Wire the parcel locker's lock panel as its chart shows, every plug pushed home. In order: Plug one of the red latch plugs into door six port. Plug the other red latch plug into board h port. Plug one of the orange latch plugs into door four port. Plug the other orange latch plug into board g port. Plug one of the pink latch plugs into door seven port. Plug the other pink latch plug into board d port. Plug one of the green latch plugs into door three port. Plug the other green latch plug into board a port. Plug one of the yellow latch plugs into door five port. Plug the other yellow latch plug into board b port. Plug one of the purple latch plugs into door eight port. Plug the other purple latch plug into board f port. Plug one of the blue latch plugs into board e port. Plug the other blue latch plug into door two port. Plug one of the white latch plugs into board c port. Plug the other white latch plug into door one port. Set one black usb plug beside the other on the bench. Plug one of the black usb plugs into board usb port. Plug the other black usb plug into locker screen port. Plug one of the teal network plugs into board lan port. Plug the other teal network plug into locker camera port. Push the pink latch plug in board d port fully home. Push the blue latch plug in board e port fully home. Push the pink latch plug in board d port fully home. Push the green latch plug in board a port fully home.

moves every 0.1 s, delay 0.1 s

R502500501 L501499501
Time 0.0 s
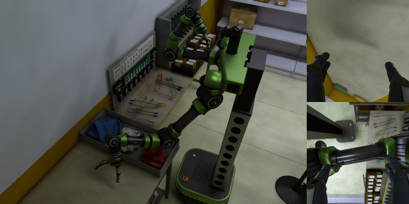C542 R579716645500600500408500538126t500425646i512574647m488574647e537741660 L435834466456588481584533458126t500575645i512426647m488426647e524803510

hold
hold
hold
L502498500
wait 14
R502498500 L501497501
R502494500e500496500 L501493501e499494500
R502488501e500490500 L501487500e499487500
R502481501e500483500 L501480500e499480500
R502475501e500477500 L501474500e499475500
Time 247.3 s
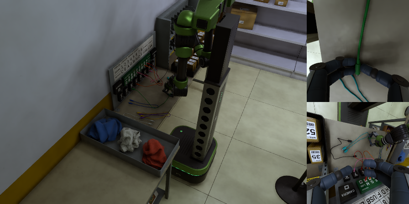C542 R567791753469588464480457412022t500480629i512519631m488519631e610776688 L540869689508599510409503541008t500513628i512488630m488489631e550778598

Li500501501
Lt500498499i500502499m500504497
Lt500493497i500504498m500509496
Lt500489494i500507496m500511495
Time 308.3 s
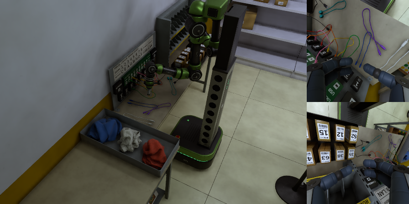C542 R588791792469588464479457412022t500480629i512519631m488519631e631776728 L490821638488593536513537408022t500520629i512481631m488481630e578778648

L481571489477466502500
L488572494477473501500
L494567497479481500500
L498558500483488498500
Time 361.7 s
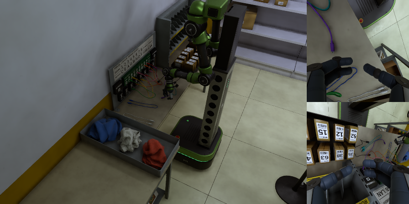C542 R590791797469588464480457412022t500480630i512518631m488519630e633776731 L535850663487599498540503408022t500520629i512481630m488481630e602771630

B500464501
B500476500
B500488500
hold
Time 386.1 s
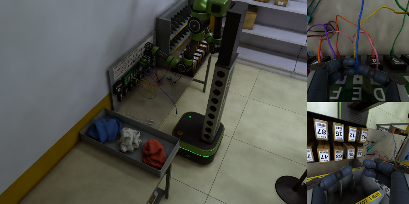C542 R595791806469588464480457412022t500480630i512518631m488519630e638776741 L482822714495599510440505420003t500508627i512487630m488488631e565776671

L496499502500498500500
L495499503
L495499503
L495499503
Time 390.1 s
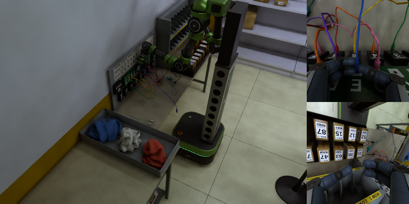C542 R595791806469588464480457412022t500480630i512518631m488519630e638776741 L477822716495599510441505419005t500509627i512486631m488488631e560775675

Lt500508501i500494500m500493500
Lt500508502i500497500m500495500
Lt500507502
hold
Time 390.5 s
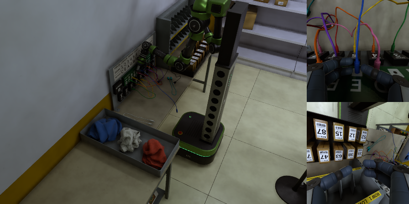C542 R595791806469588464480457412022t500480630i512518631m488519630e638776741 L476822716495599510441505419019t500517628i512481631m488481631e560775675

Lm500500499
L503495498
L506486496
L515479490
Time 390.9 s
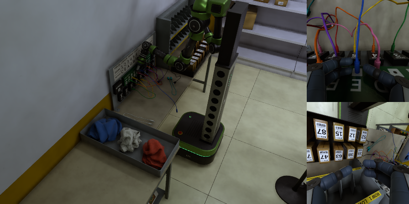C542 R595791806469588464480457412022t500480630i512518631m488519630e638776741 L477821716495599510441505419021t500519629i512481631m488481630e560775674

L528477483
L541484474498499502500
L553496465495498504500
L559507459492496506500
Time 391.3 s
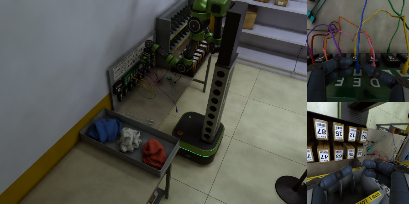C542 R595791806469588464480457412022t500480630i512518631m488519630e638776741 L488815709492599508442502419021t500520629i512481631m488481630e570777667

L562514457490496507500
L562518456490496507500
L561522456491497508500
L560527457493498508500
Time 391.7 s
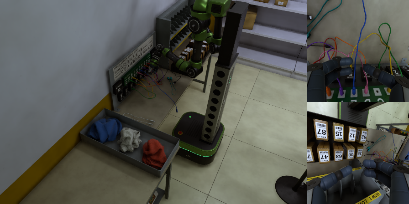C542 R595791806469588464480457412022t500480630i512518631m488519630e638776741 L508821695484599497446489417021t500520629i512481631m488481630e589777651

L558532458495499508500
L557535459497501508500
L556537459498501509500
L555541461499502509500
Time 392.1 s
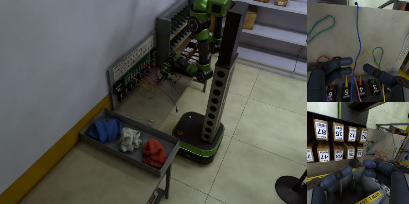C542 R595791806469588464480457412022t500480630i512518631m488519630e638776741 L525830683475597493448480417021t500520629i512481631m488481630e600771631

L551547464502503510500
L544549469504503511500
L537545474505503510500
L529539479505502509500
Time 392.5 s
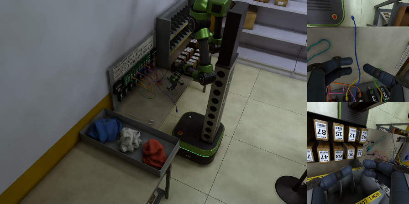C542 R595791806469588464480457412022t500480630i512518631m488519630e638776741 L541845672464593495448475418021t500520629i512481631m488481630e590764612

L522531483505502506500
L516523488503501504500
L510513493502501502500
hold
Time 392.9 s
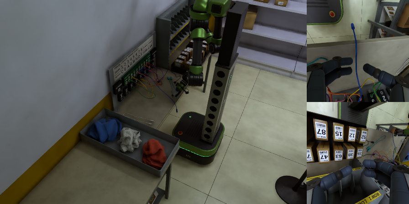C542 R595791806469588465480457412022t500480630i512518631m488519630e638776741 L548855667456590501448475418021t500520629i512481631m488481630e571763610

L503501500500500500500
L502500500
hold
Lt500498500i500503500m500502500
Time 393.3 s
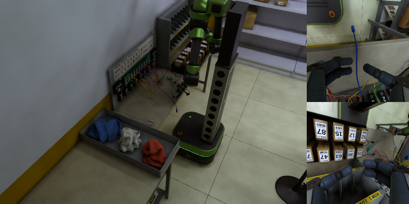C542 R595791806469588464480457412022t500480630i512518631m488519630e638776741 L549856666456590501448475418021t500520629i512481631m488481630e570763610

L497507501i500502499m500501499
L493515502t500499500i500502500m500501500
L491520503t500498499i500502499m500502499
L492519503t500494497i500505498m500504499
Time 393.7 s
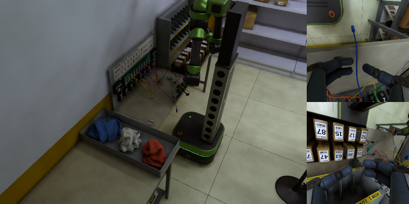C542 R595791806469588465480457412022t500480630i512518631m488519630e638776741 L547860667456590501448475418018t500518629i512483630m488483630e575764611

L494515502t500499500i500501500m500500501
L496510501t500497498i500503499m500502499
Lt500502502i500499501m500499501
Lt500498499i500502499m500502499
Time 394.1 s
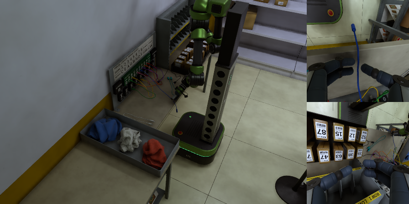C542 R595791806469588464480457412022t500480630i512518631m488519630e638776741 L545864667456590501448475418012t500515627i512486629m488484630e579765613

Lt500495498i500503499m500504499
Lt500499501i500501501m500501501
Lt500498502i500503501m500503501
Lt500498503i500503502m500503502
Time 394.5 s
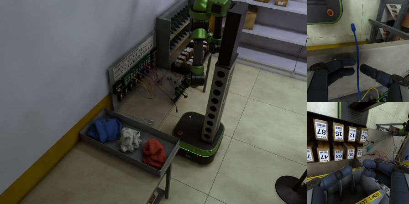C542 R595791806469588465480457412022t500480630i512518631m488519630e638776741 L545864667456590501448475418008t500513629i512488630m488487630e579765613

Li500504500m500504500
Lt500496500i500505500m500505500
Lt500495500i500505500m500505500
Lt500495500i500505500m500505500
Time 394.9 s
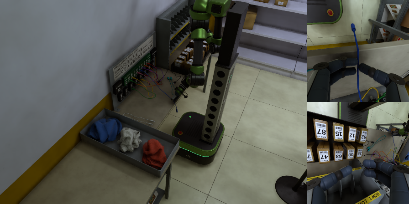C542 R595791806469588464480457412022t500480630i512518631m488519630e638776741 L545864667456590501448475418000t500509629i512493630m488491631e579765613

Lt500499500i500501500m500501500
Lt500496497i500503498m500504498
Lt500492494i500506496m500507496
Lt500489493i500508496m500509495
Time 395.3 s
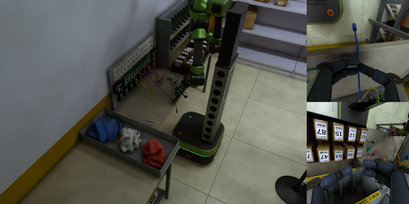C542 R595791806469588464480457412022t500480630i512518631m488519630e638776741 L545864667456590501448475418000t500505628i512497629m488494630e579765613

hold
Li500506497
Li500506497
hold
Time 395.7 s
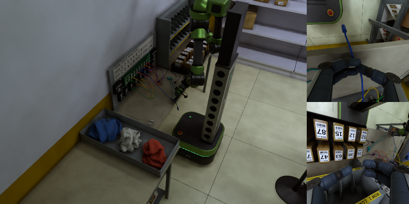C542 R595791806469588464480457412022t500480630i512518631m488519630e638776741 L545864667456590501448475418000t500504628i512498629m488495630e579765613

hold
L500496500500499498500
L500489500498499496500
L499478501497499493500
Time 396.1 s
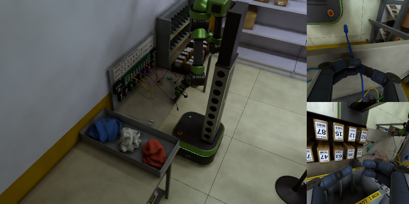C542 R595791806469588464480457412022t500480630i512518631m488519630e638776741 L545863667458591500448476418000t500504628i512498629m488495630e581765613

L498465501495499489500
L496455501492501486500m500508496
L494449501490504485500
L491447501487507485500
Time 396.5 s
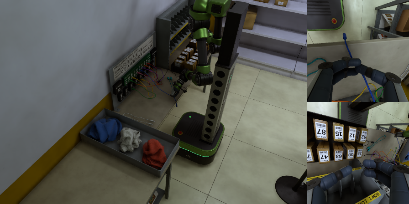C542 R595791806469588465480457412022t500480630i512518631m488519630e638776741 L544850667471596493444478420000t500503627i512498629m488495630e596763612

L487447501486510485500
L483454501485516486500
L479469501485526487500
L477484501486534489500
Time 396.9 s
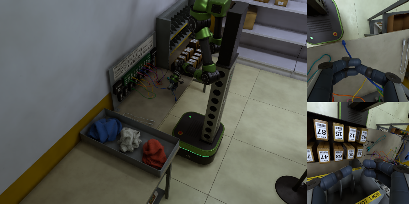C542 R595791806469588464480457412022t500480630i512518631m488519630e638776741 L540835668485597482428477435000t500503627i512498629m488496630e605764619

L475495501486539489500
L476506501488538491500
L479520502490533492500
L485534503493527494500
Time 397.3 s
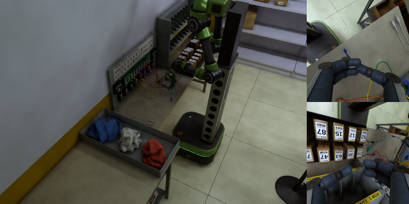C542 R595791806469588465480457412022t500480630i512518631m488519630e638776741 L532836668488596473406480473000t500503627i512498629m488496630e610765625

L490545503497520495500
L495551503500513496500
L498552503503507496500
L500548502504503497500
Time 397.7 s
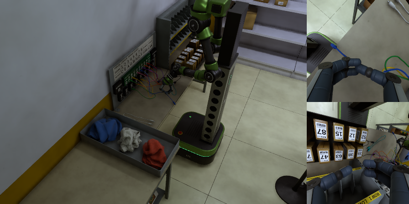C542 R595791806469588465480457412022t500480630i512518631m488519630e638776741 L529852669488596473401485491000t500503627i512498629m488496630e610767630

L501539501505501497500
L501527501
L501515501
Lt500492495
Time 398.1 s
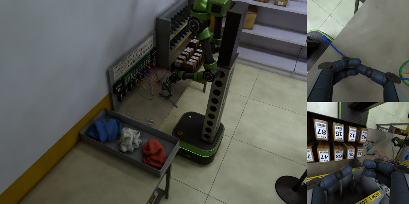C542 R595791806469588464480457412022t500480630i512518631m488519630e638776741 L529862670490597477401488492000t500503627i512498629m488496630e609769634

L501502500
hold
hold
L500498507501499500500i500506497
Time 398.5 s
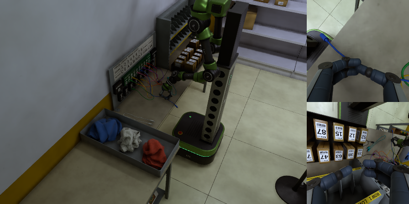C542 R595791806469588464480457412022t500480630i512518631m488519630e638776741 L529863670490597477401488492000t500503628i512498629m488496630e609769634

L499496516502499500500
L498494526503498499500
L499494533504497499500
L501495537504497498500
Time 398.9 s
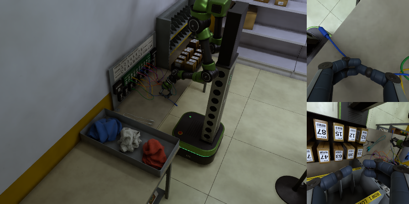C542 R595791806469588464480457412022t500480630i512518631m488519630e638776741 L529861678491598481401489489000t500503628i512498629m488496630e604770634

L505498539505497498500
L507500539505497498500
L509502539505497498500
L511504539505497498500
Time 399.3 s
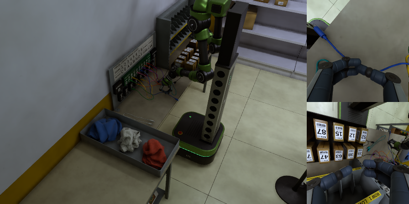C542 R595791806469588464480457412022t500480630i512518631m488519630e638776741 L531861690493599485401491485000t500503628i512498629m488496630e596773635

L513506536505496498500
L512507532504496498500
L510506525503497498500
L507504516
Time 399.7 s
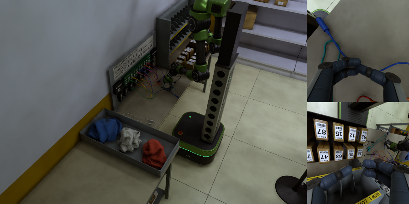C542 R595791806469588464480457412022t500480630i512518631m488519630e638776741 L535863701496599489402494481000t500503628i512498629m488496630e590775639

hold
hold
hold
hold
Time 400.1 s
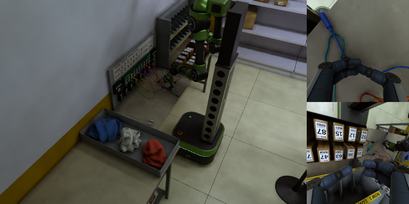C542 R595791806469588464480457412022t500480630i512518631m488519630e638776741 L535864703497599490402495480000t500503628i512498629m488496630e589775640

L501500499500507500500
L502500498500515499500
L504500496500525499500
L505500495501532499500
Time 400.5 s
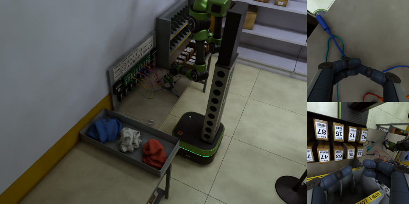C542 R595791806469588464480457412022t500480630i512518631m488519630e638776741 L536864703496599490400496494000t500503628i512498629m488496630e590775638

L506500494501536499500
L506500494501538498500
L505500494500539498500
L505500494500538498500
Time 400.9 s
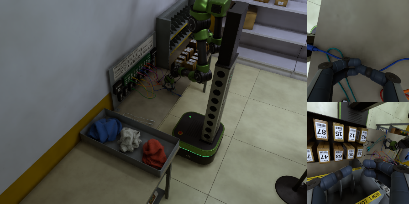C542 R595791806469588464480457412022t500480630i512518631m488519630e638776741 L538864701495600492406498535000t500503628i512498629m488496630e596772631

L504499495501533499500
L503499497501526500500
L501499498501516500500
hold
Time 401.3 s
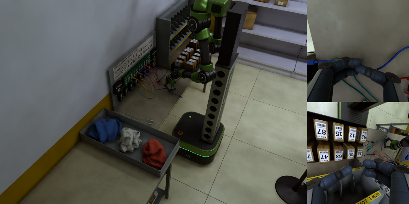C542 R595791806469588464480457412022t500480630i512518631m488519630e638776741 L539864700494600494422499563000t500503628i512498629m488496630e602770630

L500499499501503500500
hold
hold
hold
